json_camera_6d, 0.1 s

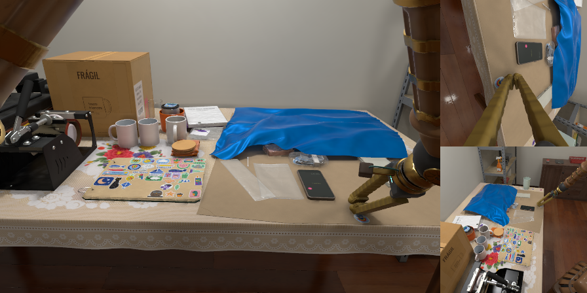R 363 149 744, 0 42 91, 1 -91 42, 0. Camera 462, 1 -91 -41
{"arm": {"position": [0.363, 0.149, 0.744], "rotation": [-1.000, -0.012, 0.003, 0.012, -0.909, 0.416], "gripper": 0.000}}

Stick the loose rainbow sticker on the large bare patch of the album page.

{"arm": {"position": [0.362, 0.155, 0.741], "rotation": [-1.000, -0.014, 0.001, 0.013, -0.908, 0.419], "gripper": 0.000}}
